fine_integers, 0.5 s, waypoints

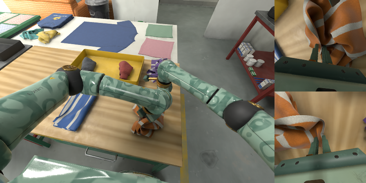R 520 -45 864, 0 0 -100, 99 11 0, 13. L 404 40 884, 24 28 -93, -60 -71 -37, 13. Base. Head 10 52. Camera 127 13 1406, 61 11 -79, 17 -99 0
51987,-4491,86355,-21002,-23358,-38,1312,40370,3989,88420,-26074,9545,-1887,1300,0,0,0,1734,9071

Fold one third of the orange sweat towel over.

51790,-4526,86155,-21001,-23344,-2,612,40173,3954,88420,-26210,9546,-1901,0,-6,-27,-4,1730,9072
